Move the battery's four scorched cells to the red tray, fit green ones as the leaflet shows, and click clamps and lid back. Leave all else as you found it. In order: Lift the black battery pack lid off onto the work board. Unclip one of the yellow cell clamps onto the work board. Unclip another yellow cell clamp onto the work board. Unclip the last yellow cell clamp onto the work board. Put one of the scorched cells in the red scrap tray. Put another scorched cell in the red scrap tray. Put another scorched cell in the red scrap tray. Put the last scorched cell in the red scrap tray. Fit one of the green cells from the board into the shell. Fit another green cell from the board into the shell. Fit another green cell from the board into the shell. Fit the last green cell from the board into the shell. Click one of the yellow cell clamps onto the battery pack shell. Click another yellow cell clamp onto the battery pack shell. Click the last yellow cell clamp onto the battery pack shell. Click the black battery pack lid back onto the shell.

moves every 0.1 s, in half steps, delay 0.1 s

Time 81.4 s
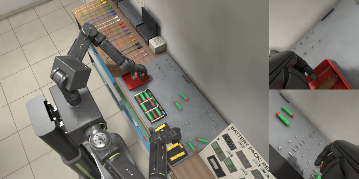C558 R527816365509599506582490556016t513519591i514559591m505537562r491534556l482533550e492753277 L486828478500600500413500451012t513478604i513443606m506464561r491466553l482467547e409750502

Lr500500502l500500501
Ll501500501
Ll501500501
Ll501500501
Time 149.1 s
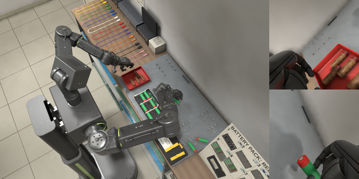C558 R536822423519595475570505571007t515525591i515551592m505537553r492536547l482535543e516742351 L463816484510599504408510462013t514479590i514443592m505464562r491466555l482468550e372751502

R423500510483392507500
R423500510482392505500e498474494
R423500510486390503500e500490494
R421498510488390503500e498490500
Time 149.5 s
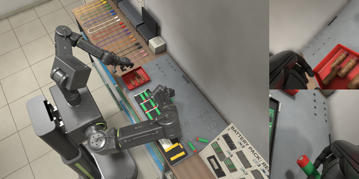C558 R525822426529593479521515597007t515525591i515551592m505537553r492536547l482535543e516738348 L463816484510599504408510462013t514479590i514443592m505464562r491466555l482468550e372751502

R423498510490390503500
R423498510494392502500
R425498510496392504500
R425500510496392506500
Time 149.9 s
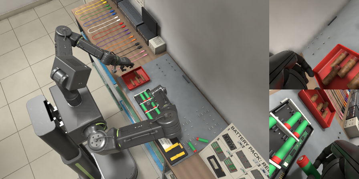C558 R514821428536593492464522591007t515525591i515551592m505537553r492536547l482535543e515736349 L463816484510599504408510462013t514479590i514443592m505464562r491466555l482468550e372751502

R424500508497392510500
R424500508495392514500
R427498510495392516500
R427498512493394519500e492566547
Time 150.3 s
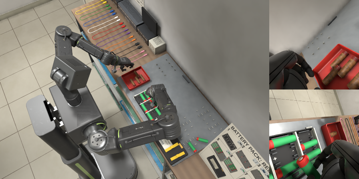C558 R503822430533594509421522556007t515525591i515551592m505537553r492536547l482535543e516743349 L463816484510599504408510462013t514479590i514443592m505464562r491466555l482468550e372751502

R427498514490394521500e481554570
R429498513487394519500e472540586
R431500513485398517500e463526599
R435504513485404513500e456518604
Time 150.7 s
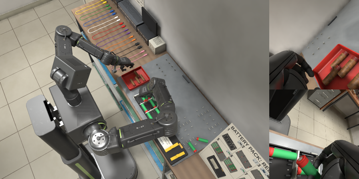C558 R491822433515597518401515503007t515525591i515551592m505537553r492536547l482535543e514752358 L463816484510599504408511462013t514479590i514443592m505464562r491466555l482468550e372750502

R445512510487418509500e453506598
R458530507488440505500e456502580
R474538504492462503500e465506561
R488538501e477510536
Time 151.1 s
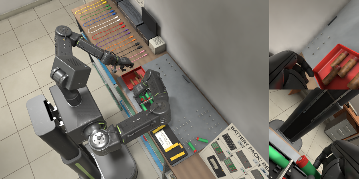C558 R482824435501599515410507457007t515525591i515551592m505537553r492536547l482535543e508753372 L463816484510599504408510462013t514479590i514443592m505464562r491466555l482468550e372751502

R496530498
R498522496
R498516496
hold
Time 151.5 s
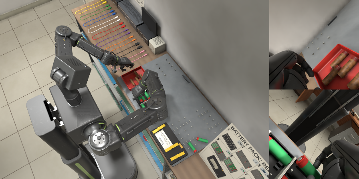C558 R480829435499599513414506450007t515525591i515551592m505537553r492536547l482535543e505755377 L463816484510599504408510462013t514479590i514443592m505464562r491466555l482468550e372751502

hold
R500500498
hold
hold
R500502498496500496500
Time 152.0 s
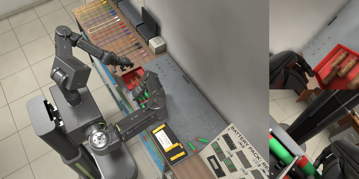C558 R480831435500599513414506450007t515525591i515551592m505537553r492536547l482535543e505756377 L463816484510599504408510462013t514479590i514443592m505464562r491466555l482468550e372751502

R500506498494500494500
R500510498e491520513
R500512500496500496500e492526505
R496508502e494528500
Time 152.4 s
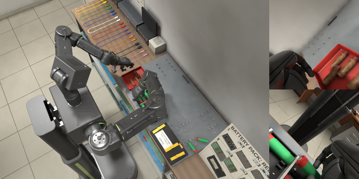C558 R480832436502599510414507449007t515525591i515551592m505537553r492536547l482535543e504756378 L463816484510599504408510462013t514479590i514443592m505464562r491466555l482468550e372751502

R494506504e492526505
R492502505e493516509
R492500507
R496502504506500504500
